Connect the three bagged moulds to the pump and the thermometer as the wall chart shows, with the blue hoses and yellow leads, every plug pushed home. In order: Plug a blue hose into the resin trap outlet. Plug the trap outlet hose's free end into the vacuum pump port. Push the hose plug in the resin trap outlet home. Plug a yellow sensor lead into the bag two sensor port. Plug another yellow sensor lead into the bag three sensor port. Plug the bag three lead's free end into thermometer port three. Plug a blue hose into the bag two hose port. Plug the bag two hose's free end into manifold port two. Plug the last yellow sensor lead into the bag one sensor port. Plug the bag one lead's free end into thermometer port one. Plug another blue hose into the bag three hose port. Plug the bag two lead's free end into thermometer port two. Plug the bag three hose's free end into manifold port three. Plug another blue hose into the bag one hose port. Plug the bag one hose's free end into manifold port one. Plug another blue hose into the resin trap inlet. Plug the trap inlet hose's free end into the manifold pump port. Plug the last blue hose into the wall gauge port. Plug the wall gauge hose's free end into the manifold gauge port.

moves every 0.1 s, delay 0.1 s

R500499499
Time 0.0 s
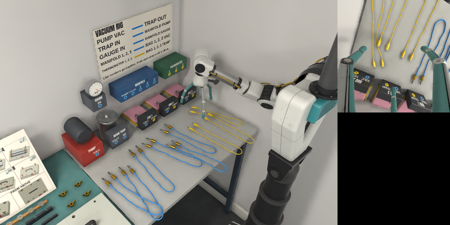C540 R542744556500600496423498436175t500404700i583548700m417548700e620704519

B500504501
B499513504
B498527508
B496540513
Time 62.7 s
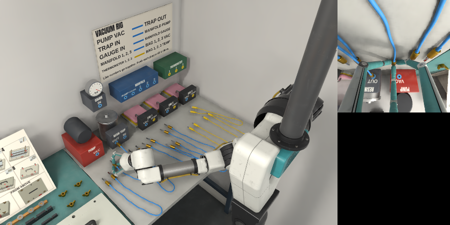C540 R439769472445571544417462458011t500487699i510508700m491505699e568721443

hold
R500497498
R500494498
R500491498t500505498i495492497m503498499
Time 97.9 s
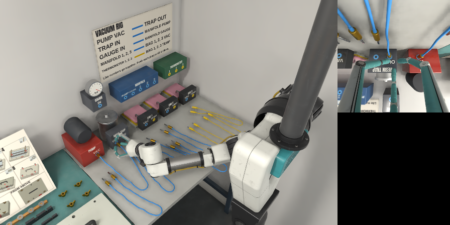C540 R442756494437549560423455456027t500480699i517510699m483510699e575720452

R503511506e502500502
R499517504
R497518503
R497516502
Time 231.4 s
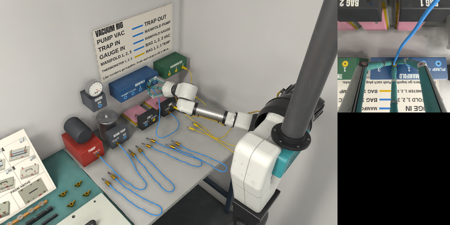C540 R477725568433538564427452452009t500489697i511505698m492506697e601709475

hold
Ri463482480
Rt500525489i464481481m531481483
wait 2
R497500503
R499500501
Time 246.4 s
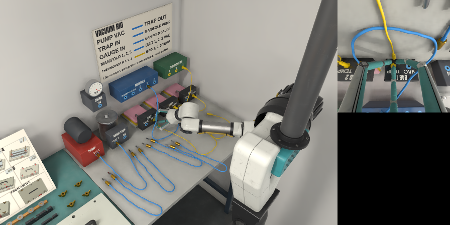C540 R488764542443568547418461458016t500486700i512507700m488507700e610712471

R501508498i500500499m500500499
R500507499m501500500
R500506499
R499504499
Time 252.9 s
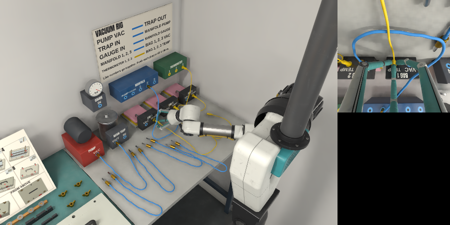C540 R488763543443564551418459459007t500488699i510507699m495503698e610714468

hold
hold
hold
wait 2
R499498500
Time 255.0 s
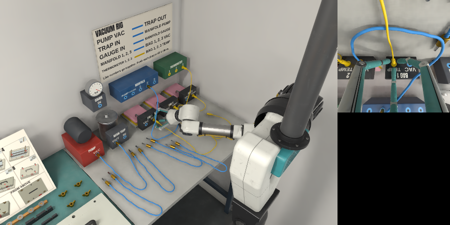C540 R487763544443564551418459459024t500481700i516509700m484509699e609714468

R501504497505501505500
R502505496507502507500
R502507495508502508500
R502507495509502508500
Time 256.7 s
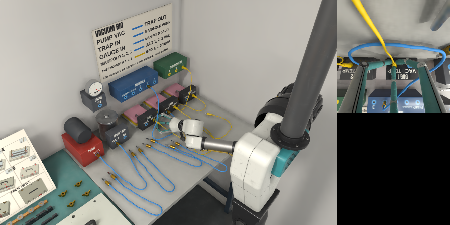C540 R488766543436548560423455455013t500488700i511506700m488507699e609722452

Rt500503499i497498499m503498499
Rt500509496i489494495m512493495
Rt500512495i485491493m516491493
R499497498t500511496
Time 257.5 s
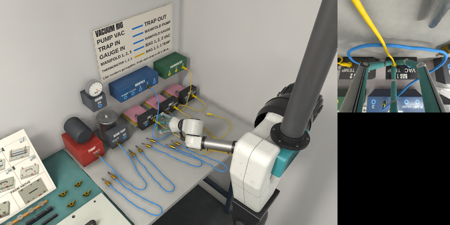C540 R488765542436548560423455455008t500491699i509506699m490505699e609722452

hold
R498498500t500512495i483490492m517492493
R497498500t500515494i479487490m520490491
R496498501t500516494i477486489m522489490
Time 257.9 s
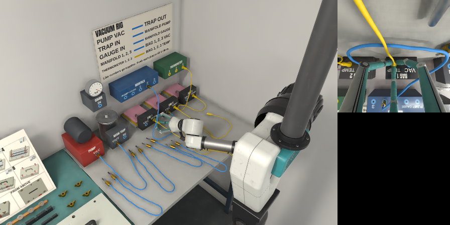C540 R487765542436548560423455455008t500491698i509506699m490505699e609722452

R496498502t500518493i474484487m525487489
R496498503t500520492i471483485m528486487
R496499504t500522491i470482484m529485486
R496499504
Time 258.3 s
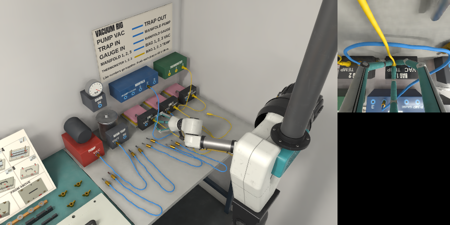C540 R487765543437548560423455455007t500491698i509506699m491505698e608722453

R495499504
R494499505t500521491i469482483
R494500505
R493500505
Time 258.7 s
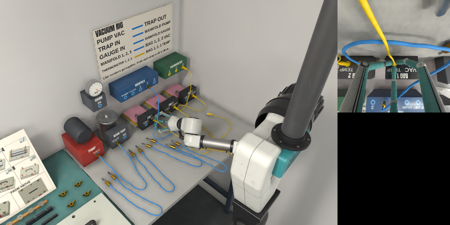C540 R486765544437548560423455455006t500491698i510504699m492505698e607722454

R493500506i469484484
Rt500522491m527483487
hold
hold
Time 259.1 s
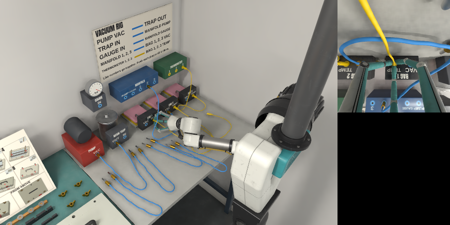C540 R485765545436548560423455455007t500491698i510504699m492505697e606722454

R497499502
R498499500
R499499499
R500499497
R502499496
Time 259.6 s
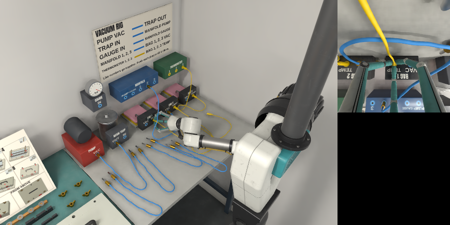C540 R485765545436548560423455455007t500491698i510505699m492506698e606722454

R502499495
R502499495
hold
hold
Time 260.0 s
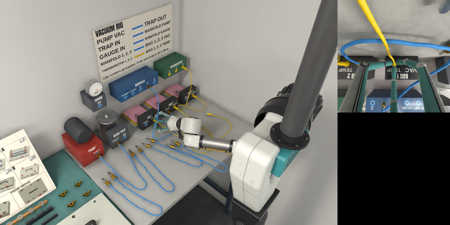C540 R486765544436548560423455455007t500491698i509505699m491506698e607722453

R501499497
R500499498t500517493i477487489m522487490
R499499498t500506498i492495497m508496497
Rt500499500i501500500m499500500
Rt500499500i501501500m499501500
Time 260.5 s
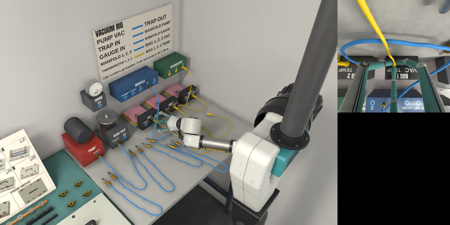C540 R486765544436548560423455455008t500491698i509506699m491506698e606722453

Rt500499500i501501500m499501500
Rt500498500i501501500m499501500
Rt500497500i503502500m497502500
Rt500497500m497502500
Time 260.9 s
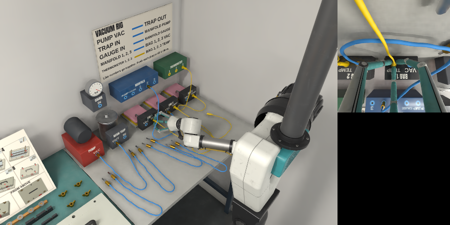C540 R485765544436548560423455455014t500487698i511507700m488507699e606722453

Ri503501500m498501500
Rt500498500
Rt500498501m499500501
Rt500498501
hold
Rt500499500
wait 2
R504491494
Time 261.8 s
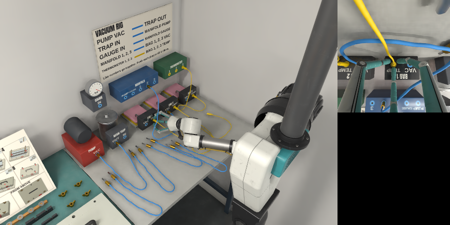C540 R485765544436548560423455455022t500482699i515508700m485508700e606722454

R509483489499500499500
R516475483498500498500
R523472479497501497500
R534472480495501496500
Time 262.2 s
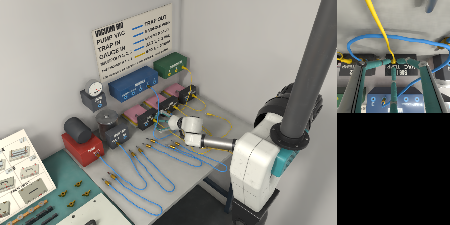C540 R488761542437549560423455456022t500482699i515508700m485508700e611721454

R544474483494501495500
R551480489494501494500
R554487494494501494500
R555493501495501495500
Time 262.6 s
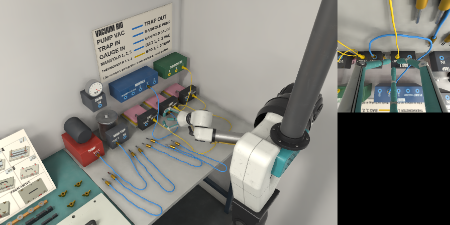C540 R501753536440556558420456459022t500482699i515508700m485508700e625716458

R555497506495501495500
R556498511496501496500
R556499513496500496500
R555501512496500496500
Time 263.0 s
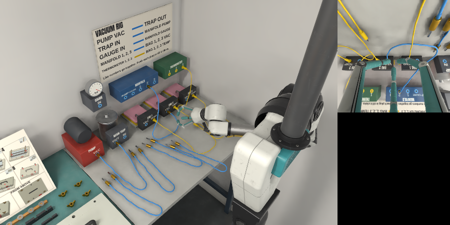C540 R519752538444562555417459463022t500482699i515508700m485508700e641707462

R552503510496500496500
R542512505497501496500
R531519502498501497500
R517524500
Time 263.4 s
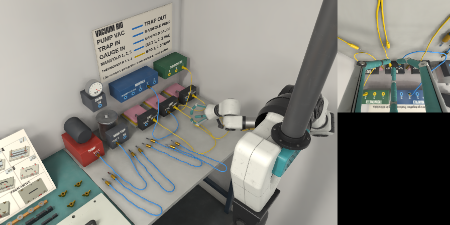C540 R537754542447567552415460464022t500482699i515508700m485508700e655695464

R507521499499500499500
R502515499
hold
hold
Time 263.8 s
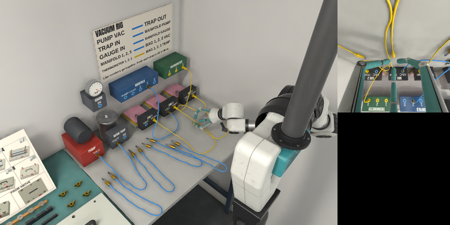C540 R541762542448569551415461465022t500482699i515508700m485508700e656696462

hold
hold
R499500499
R498502500500499500500
R497505502500498499500
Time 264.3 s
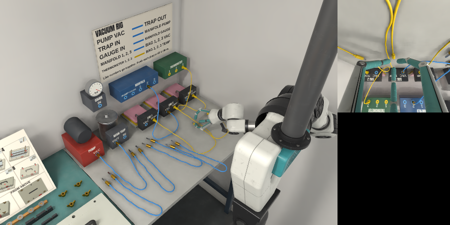C540 R541762542448569551414461465022t500482699i515508700m485508700e655696462

R497507503500497499500
R497509503500496500500
R498510502500496500500i499500500m501500500
R498510502500497500500t500501500
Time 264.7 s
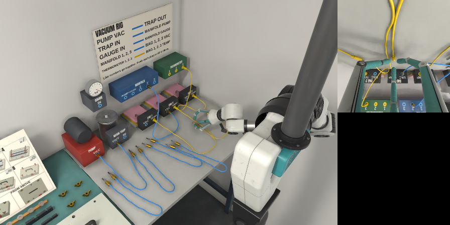C540 R540765543447569549415462463022t500482699i515508700m485508700e654696464

R498509501t500502500
R499508500t500504499i495497498m506497498
R500506499t500501500i500499500m500499500
R500503498i501500500m499500500
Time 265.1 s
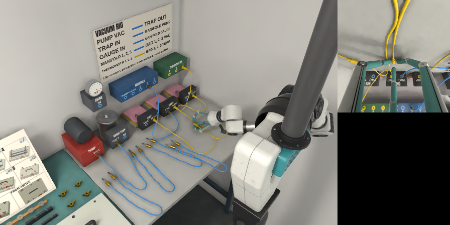C540 R539769544446569548416462461017t500485699i513508699m487508699e653697464

Rt500498501i502501501
hold
Rt500497501
Rt500503501i497498500m504498500
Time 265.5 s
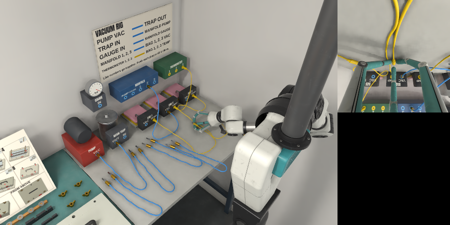C540 R540769544446569548416462461017t500486699i512507699m486508699e653697464

hold
R499502498499499500500t500503500i496498500m504498500
R499502498t500502499i496497499m503498499
Rt500504499i494496498m505497498
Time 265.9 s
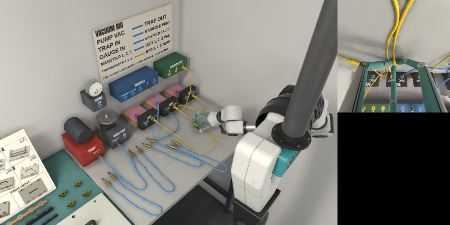C540 R540769544446569548416462460011t500488699i511507700m491505699e653697464

hold
hold
R499498497i495495498
R498495497
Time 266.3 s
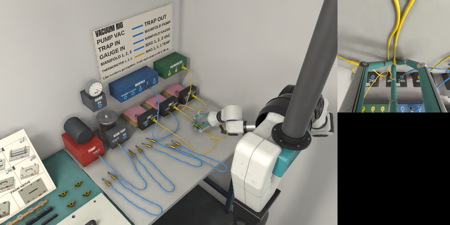C540 R540769544446569548417462460007t500489699i510508700m494503698e653696465

R495494494
R493495492
R493499492
R495503494
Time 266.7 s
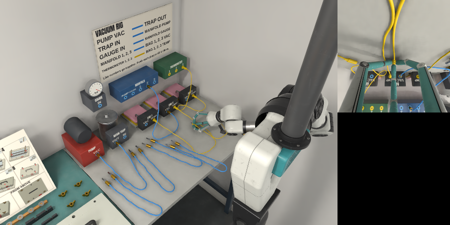C540 R538768542446569547417462460007t500489699i509507700m494503698e653696465

R498505496
R499505497
R500504497
hold
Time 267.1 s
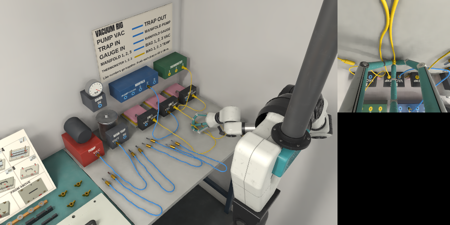C540 R537769542446569548417462460007t500489699i509508700m494503698e652698464

hold
R500503498i496496499
R500502498t500501500i499497499m499501501
Rt500503499i495494498m502499500
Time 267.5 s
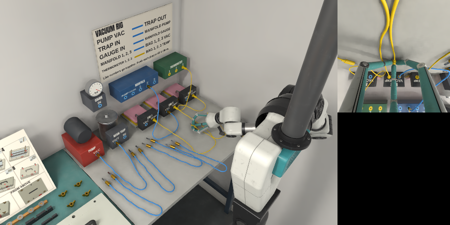C540 R537769542446569548417462460007t500490699i509508700m494504698e652698463

hold
Rm503498499
hold
R500503498
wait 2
R500497498
R500489498
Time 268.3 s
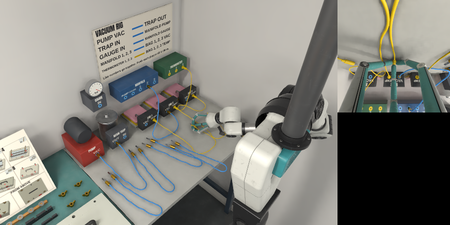C540 R537769542445569548417462460007t500490699i509508700m493504698e652698464

R499480499
R499472501i495495497
R497468505i495496498m501500500
R495468512
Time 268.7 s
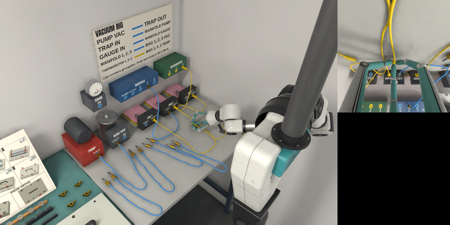C540 R537765542446569547417462460006t500489699i509507700m495503698e653695466

R491468520
R488470525
R487471529
R486472530
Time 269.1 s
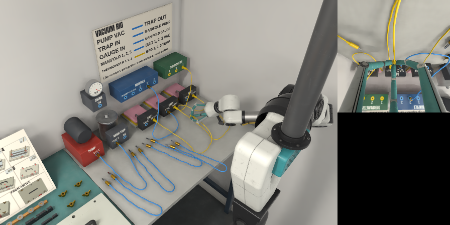C540 R535755547446569547417462460007t500489699i509508700m494503698e653690473

R487472529500499500500
R487472527
R489472526
R489472526
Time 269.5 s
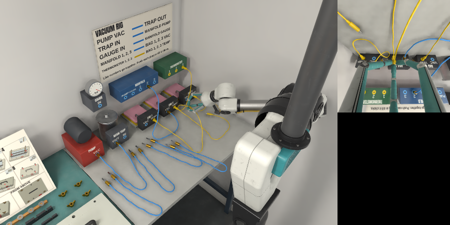C540 R530746557445569547417462460007t500489699i509508700m494503698e648685481

R489472527
R489471528i496494498m502499499
R488472528
R488473528
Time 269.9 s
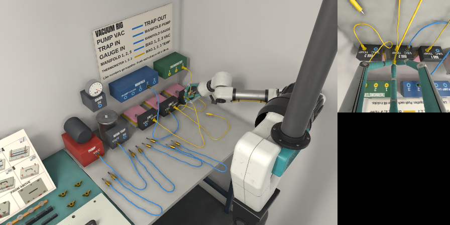C540 R526738567445569547417461460007t500489699i509508700m494503698e644681487

R487475527
R486476528
R485479527500499499500
R482481527
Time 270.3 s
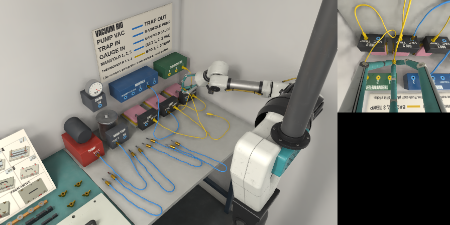C540 R522730577445569547417462460006t500489699i509507700m495503698e637678492

R481484527
R480486527
R481489525
R482491522
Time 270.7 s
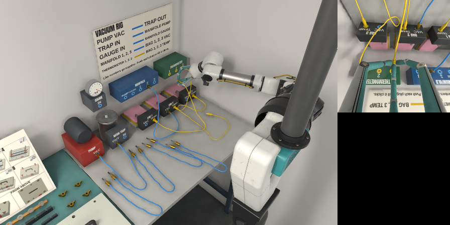C540 R516724586445570546417462459006t500489699i509507700m495503698e627678496

R485493517
R488494512
R493496507
hold
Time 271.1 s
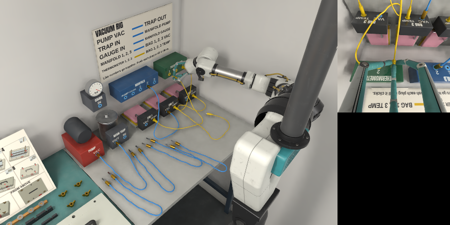C540 R511723593445570546417462459006t500489699i509507700m495503698e618679499

R499498499
hold
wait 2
R500498498501500501500
R500498498501499501500
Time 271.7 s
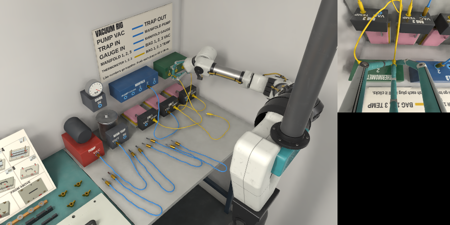C540 R510722594445570546417462459006t500489699i509507700m495503698e617679499

R500498498502498502500
R499497498502497502500
R499498497502497502500m500499500
R499498498502498502500
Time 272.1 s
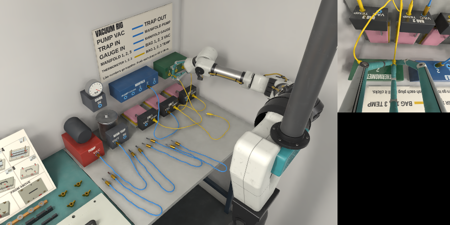C540 R510722594443568546418461457006t500489699i509507700m495503698e618679499

hold
R500498498
hold
hold
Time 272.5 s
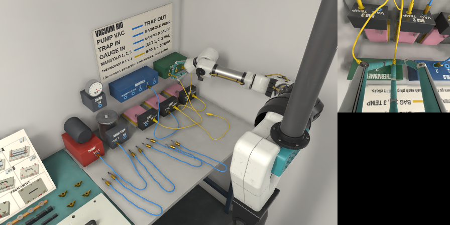C540 R509722594441567546420461455006t500489699i509507700m494502698e619679498

hold
hold
hold
R500498497
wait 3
R499499499
hold
hold
R499499498
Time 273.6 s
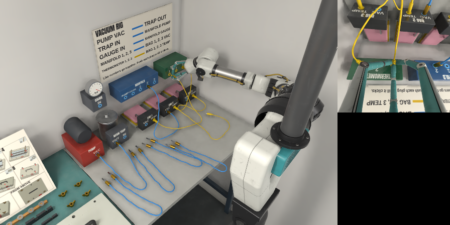C540 R509722594441567546420461455006t500489699i509507700m494502698e619679498

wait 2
R499498499
R499498500
R498498501
R498498501
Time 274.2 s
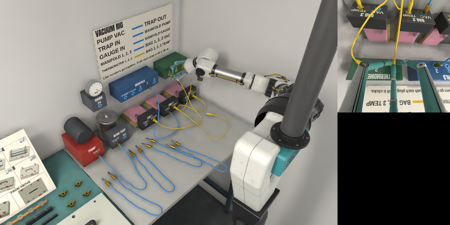C540 R509722594441566546420461455006t500489699i509507700m494502698e618679498

R498498501
R498498501
hold
R498498500
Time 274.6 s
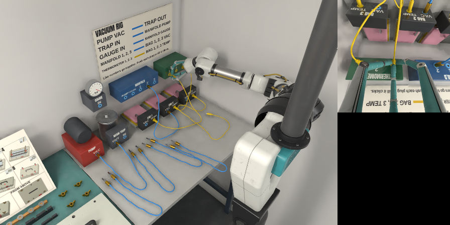C540 R508722595441567546420461455007t500489699i510506700m495502698e617679499

hold
Ri496498499m502500500
Rt500502500
Rt500499501i502502501m497502501
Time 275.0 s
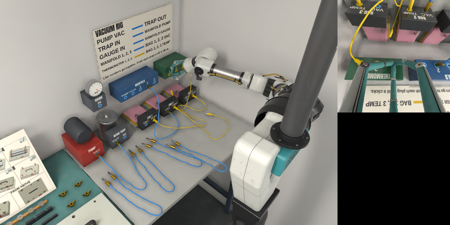C540 R508722595441567546420461455001t500492698i506503698m495502698e616679499

Ri502502501m497502501
hold
hold
R505499493t500499500i501501500m499501500
